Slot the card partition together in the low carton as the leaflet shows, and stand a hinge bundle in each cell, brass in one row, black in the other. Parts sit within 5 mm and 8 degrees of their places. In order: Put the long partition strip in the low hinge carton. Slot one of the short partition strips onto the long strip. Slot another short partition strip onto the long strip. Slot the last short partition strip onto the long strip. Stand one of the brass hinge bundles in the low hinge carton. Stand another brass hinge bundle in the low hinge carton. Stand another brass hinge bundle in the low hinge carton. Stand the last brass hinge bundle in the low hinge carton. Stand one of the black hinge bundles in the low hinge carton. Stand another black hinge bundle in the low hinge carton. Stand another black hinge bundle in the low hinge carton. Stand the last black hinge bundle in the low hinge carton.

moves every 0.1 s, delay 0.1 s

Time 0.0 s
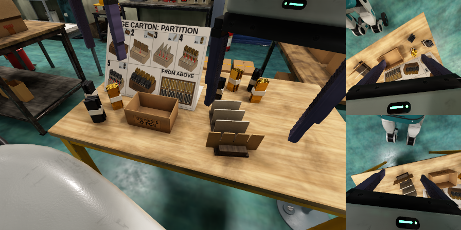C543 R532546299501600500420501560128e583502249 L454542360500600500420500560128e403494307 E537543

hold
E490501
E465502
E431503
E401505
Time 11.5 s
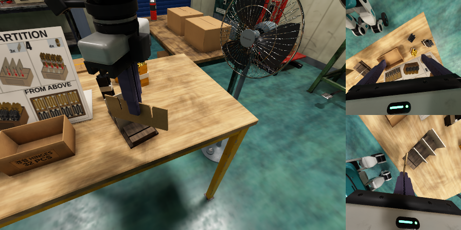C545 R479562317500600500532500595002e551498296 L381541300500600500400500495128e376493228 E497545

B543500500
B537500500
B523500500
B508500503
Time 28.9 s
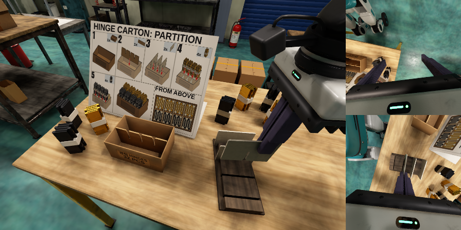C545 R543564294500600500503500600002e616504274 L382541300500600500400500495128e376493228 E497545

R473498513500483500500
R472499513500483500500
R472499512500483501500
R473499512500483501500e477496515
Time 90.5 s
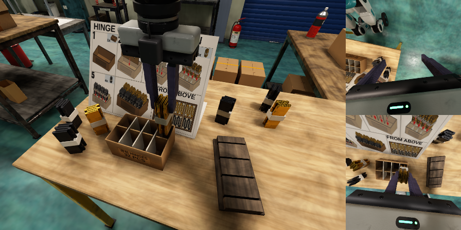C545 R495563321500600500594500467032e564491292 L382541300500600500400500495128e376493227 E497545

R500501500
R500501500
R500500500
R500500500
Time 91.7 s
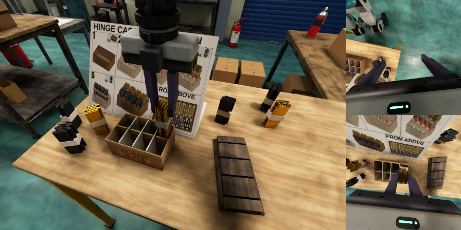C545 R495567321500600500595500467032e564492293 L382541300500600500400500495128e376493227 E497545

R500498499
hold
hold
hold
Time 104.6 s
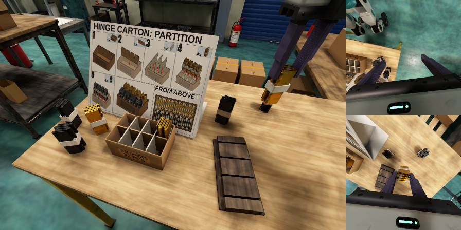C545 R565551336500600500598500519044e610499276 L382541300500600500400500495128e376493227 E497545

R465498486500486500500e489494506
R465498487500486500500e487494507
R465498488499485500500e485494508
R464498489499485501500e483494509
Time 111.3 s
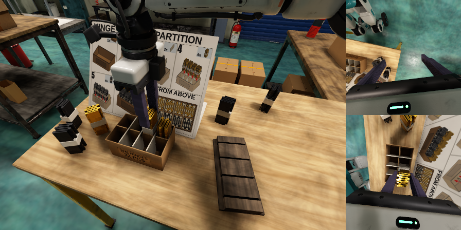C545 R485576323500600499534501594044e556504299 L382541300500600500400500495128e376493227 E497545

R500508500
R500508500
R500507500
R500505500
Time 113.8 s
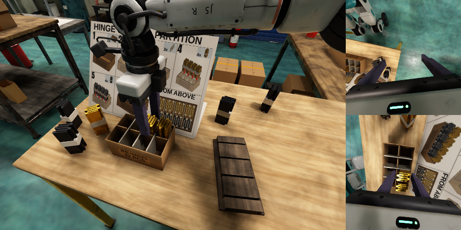C545 R485582323500600499534501594056e556507301 L382541300500600500400500495128e376493227 E497545

R500481500
R499476499e498487494
R499472499e497485492
R499470499
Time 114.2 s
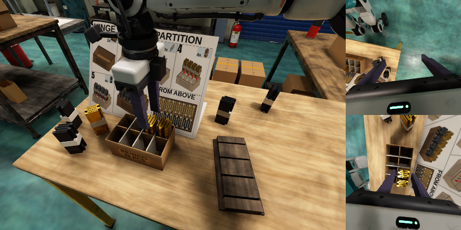C545 R485574323500600499534501594056e556504299 L382541300500600500400500495128e376493227 E497545

R500471499
R500475500
R500480500
R500485501
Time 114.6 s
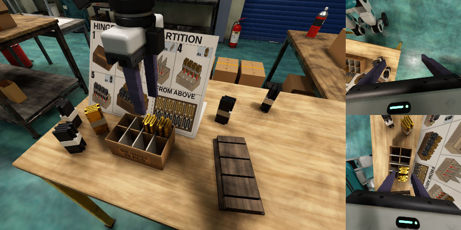C545 R485561323500600499534501594056e555498296 L382541300500600500400500495128e376493228 E497545

R500489501
R500494500
hold
hold
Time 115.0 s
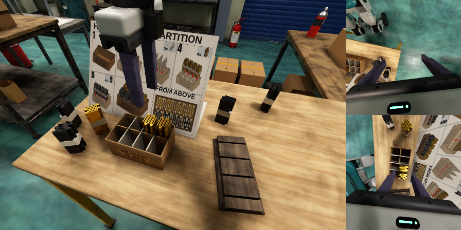C545 R485556323500600499534501594056e554496295 L382541300500600500400500495128e376493228 E497545

hold
R501500501
R502500501 B500500501
L499500499 B499500503
L498500498 B499500504
R501500501501501500500 L498500497500499500500 B499500504
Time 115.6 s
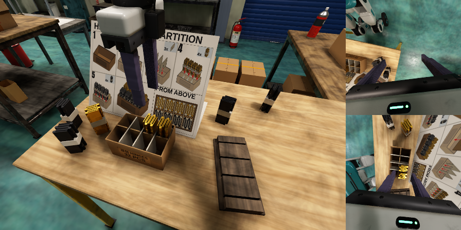C545 R485556323500600499534501594056e555496295 L381541300500600500400500495128e376493227 E497545

R503500502 L499500498 B500500505
R504500502500501500500 L499500499 B499500506
R504500502 L499500498 B499500508
R504500501500501500500 L498500497 B499500509
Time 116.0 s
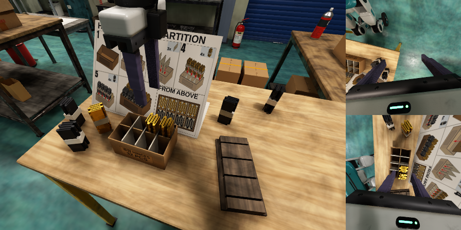C545 R486556324500600500535500594056e556496295 L381541299500600500400500494128e376494227 E497545

R505500502500502500500 L498500498500499500500 B499500509
R507500503 L499500499 B498500510
R508500503500502500500 L499500498 B498500511
R508500502500502500500 B498500512
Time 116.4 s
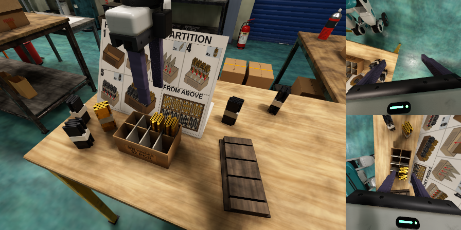C545 R488556325500600500537501593056e558496295 L380541298500600500400500493128e375494226 E497545

R508500503500502500500 L499500498 B498500513
R509500503500502500500 B498500514
R510500503500503499500 L499499498500499500500 B498500514
R511500503500503499500 L498500498 B498500515
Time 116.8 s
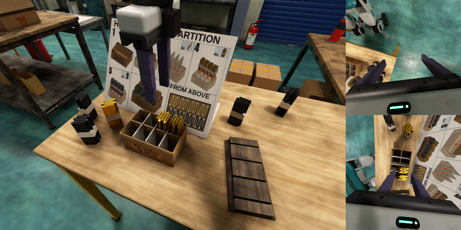C545 R492556326499600500540501592056e561496295 L380541297500600500400500493128e375495225 E497545

R511500503500503500500 B497500516
R511500503500503500500 L499500499 B497500517
R513499503500503500500 L499500498 B497500518
R513499503500503500500 L499500498 B497500519
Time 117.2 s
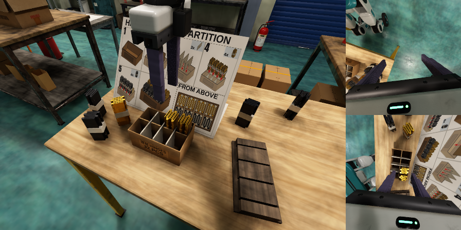C545 R497556327500600500544500590056e565496295 L379541297500600500400500492128e375495225 E497545

R514500503500503500500 L499500499500499500500 B497500519
R514500502500504500500 L499500499 B497500519
R515500503500504500500 L499500499 B497500520
R516500502500504500500 B497500521
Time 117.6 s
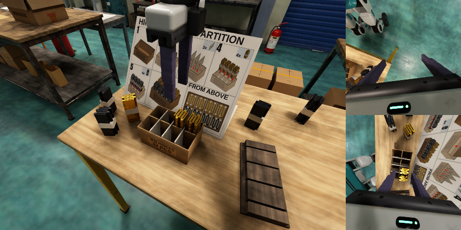C545 R503556329500600500549500587056e570496295 L379541296501600500400501491128e374496224 E497545

R516500502500504500500 L499500498 B497500521
R517500502500504500500 B497500522
R517500502499504500500 B497500523
R517500502499504500500 L500500499 B496500523
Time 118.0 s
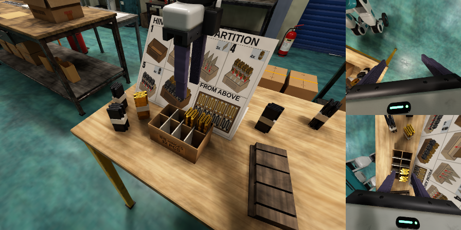C545 R510556330500600500554500584056e576497294 L378541296501600500400501491128e374496224 E497545

R518501502500505499500e513497495 B496500523
R519500501500505499500 L499500499 B496500523
R519499500500505500500 B497499524
R519500500500504500500 L500500500500499500500 B497499524
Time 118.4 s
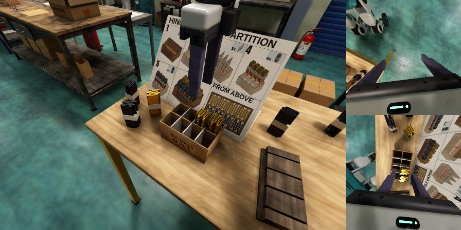C545 R518556331500600499560500580056e582496292 L378541295500600500400501491128e374497223 E497545

R519500501500504500500 L500499499 B496500524
R519500500500505500500 B496500524
R518499499500505500500 B496500525
R519500499500505500500 L500500500 B496500525
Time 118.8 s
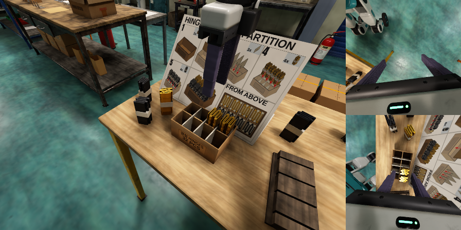C545 R526556331500600500565501576056e590497290 L378541295501600500400501490128e374497223 E497545

R520501499500505500500 L499500499 B496500525
R520500498500505499500 L499500499 B496500525
R520500498500505499500 B496500525
R520500497500505500500 B496500525
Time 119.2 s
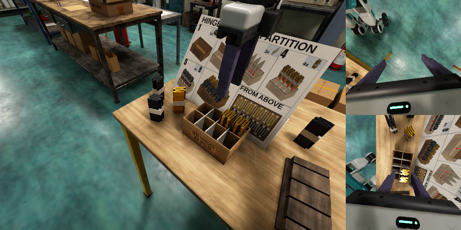C545 R535556330500600500571500570056e596498287 L378541295501600500400501490128e374497223 E497545

R520500497500505500500 B497500525
R520500496499505500500e514501490 B497500524
R520500496499505500500e513500489 B496500524
R520500496500505500500 L501500501 B496500524
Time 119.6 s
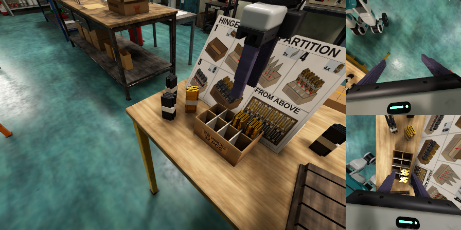C545 R544556329500600500576501565056e603499283 L378541295501600500400501490128e374497223 E497545

R519499495500504500500 L501500500 B496500524
R519500496500505500500 B496500524
R518500495500505499500 B496500524
R518500494500505499500 B497500523
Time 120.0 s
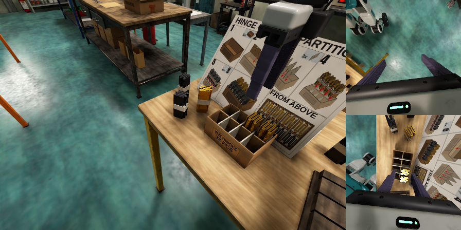C545 R552556327499600500581501559056e609500278 L378541295501600500400501490128e374497223 E497545

R518500494500505500500 L501500501 B497500523
R518501494500504500500 B497500522
R518500494500504500500 L501499501 B496500522
R517499494499504500500 B496500521
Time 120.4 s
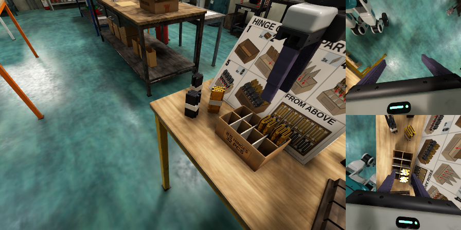C545 R560556324500600500585500553056e615502273 L378541295501600500400501490128e374497223 E497545

R517500493499504500500 L501500501500501500500 B497500521
R516500493500505500500 B497500520
R516500494500505500500 L501500502 B497500520
R515500493500504499500 B497499519
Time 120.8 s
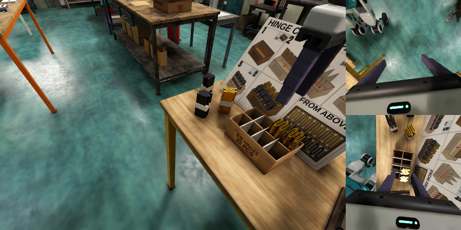C545 R568556321499600500588501547056e620505269 L378541296501600500400501491128e374496223 E497545

R514500493500503499500 L501500501 B497499518
R514500493500504500500e508502489 L501500502 B498500517
R513500493500504500500 B498501517
R511500494500503500500 B498500516
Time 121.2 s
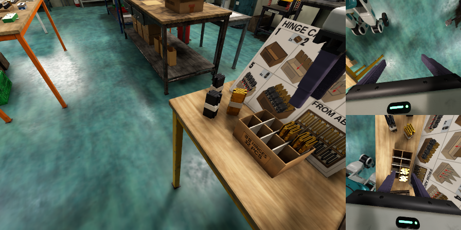C545 R574556319500600500591500542056e624507264 L379541296501600500400501491128e374496224 E497545

R511500493499503500500 L500501501500501500500 B497500515
R512500493499503500500 L502500502 B497500514
R511500494500503500500 B498500514
R510500494500503500500 L501500502 B498500513
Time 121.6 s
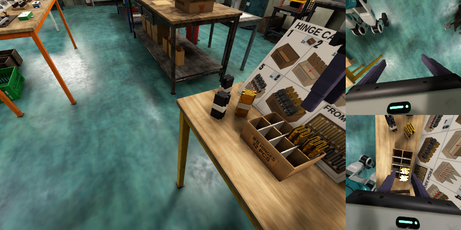C545 R579556316499600499593501537056e627509261 L379541297501600500400501492128e374496225 E497545

R510500495500503500500 L501500502 B498500512
R509500494500503500500 L501500502 B498500511
R508500494 L501500502500501500500 B499500510
R508500495500502499500 L501500502 B499500509
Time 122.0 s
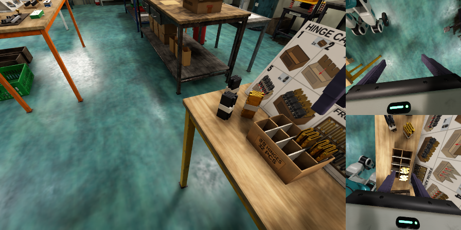C545 R584556313499600500594501533056e629512257 L380541298501600500400501492128e375495225 E497545

R507500496500502500500 L502500502 B499500508
R506500496500502500500 B499500507
R506500496500502500500 L501500501 B499500507
R505500496 L501500502 B499500506
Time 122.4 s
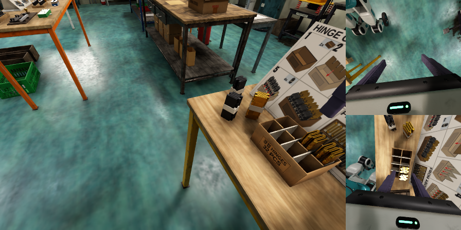C545 R587556311499600500595501530056e631514255 L380541298501600500400501493128e375495226 E497545

R504500496500501500500 L502500502500501500500 B499500504
R504500497 L502500502 B499500503
R503500498500501500500 L502500502
R502500498 L501500502 B500500501
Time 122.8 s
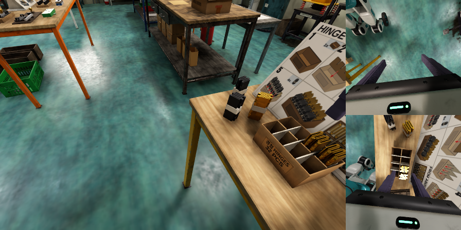C545 R589556309499600500596501529056e632515253 L381541299501600500400501494128e376494226 E497545

R502500498500501500500 L501500502500501500500
L501500502
hold
R501500499
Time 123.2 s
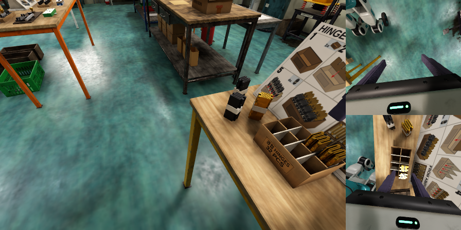C545 R590556309499600500596501527056e632516252 L381541300501600500400501495128e376494227 E497545

hold
R500500500
hold
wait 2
R500497500e500497500 L500497500e500497500
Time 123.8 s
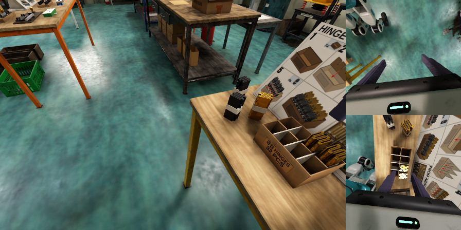C545 R590556309499600500596501527056e633516252 L381541300501600500400501495128e376494227 E497545

R500490500e500490500 L500490500e500490500
R500482500e500482500 L500482500e500482500
R500476500e500478500 L500476500e501477500
R500474500e499477501 L500474500e502476501
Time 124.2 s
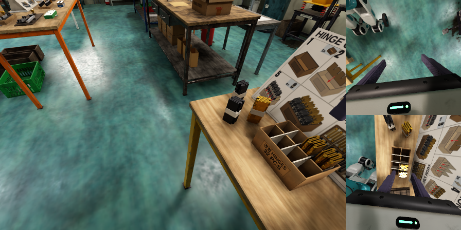C545 R590556309499600500596501527056e632517252 L381541300501600500400501495128e376495227 E497545

R500476500e499478501 L500476500e501478501
R500479500e500479500 L500479500e500479500
R500480500e500479500 L500480500e500479500
R500481500e500480500 L500480500e500480500
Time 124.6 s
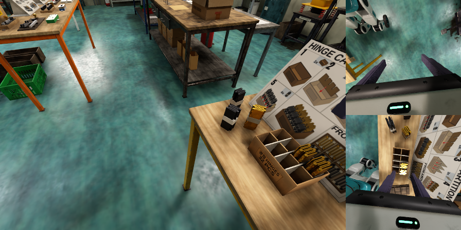C545 R590554309499600500596501527056e632517253 L381540300501600500400501495128e377494227 E497545

R500483500e500481500 L500482500e499482500
R500489500e501485499 L500489500e498485499
hold
hold
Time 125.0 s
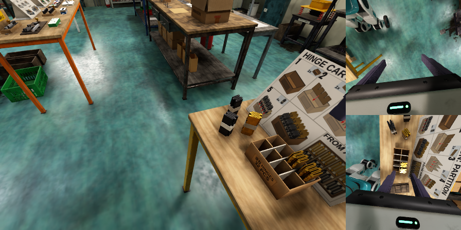C545 R590556309499600500596501528056e632517252 L381541300500600500400500495128e376494227 E497545

hold
hold
hold
R500499500 B501500503
B505500515
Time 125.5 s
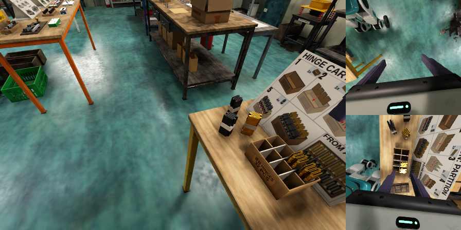C545 R590556309499600500596501527056e632516252 L381541300501600500400501495128e376493227 E497545

B511500532
R499500502 L498500500 B516501548
R498500502 B519501558
B519501560
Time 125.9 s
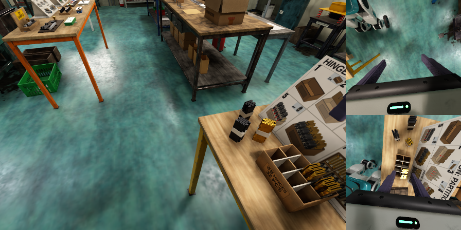C545 R590556309499600500596501527056e632516252 L381541300500600500400500495128e376493227 E497545

B518501554
B514501542
B508500524
R501500499 L501500500 B504500507
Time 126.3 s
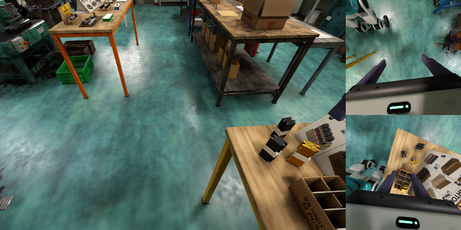C545 R589556309499600500596501527056e632516252 L381541300501600500400501495128e376494227 E497545

R502500498 B508500499
B518500499
B530500500
B541500500
